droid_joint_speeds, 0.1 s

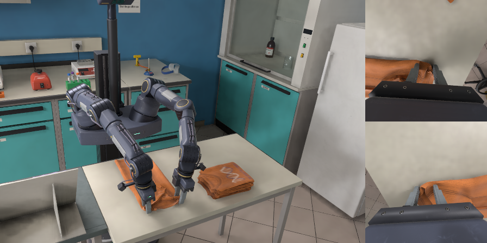R joints -8 84 -5 30 -8 71 -79, 668 -73 16, -5 13 -99, -100 0 5, 37. L joints 4 88 47 30 -62 79 -68, 668 78 15, -6 -12 -99, 100 -1 -6, 36. Torso joints 566. Base. Camera 1613 -455 898, -79 44 -43, 46 89 6

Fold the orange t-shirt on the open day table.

[-0.04, -0.09, -0.04, 0.19, -0.04, -0.12, 0.05, 0.76, 0.10, -0.09, 0.02, 0.24, 0.01, -0.10, 0.09, 0.76, 0.000, 0.000, 0.000, 0.00]
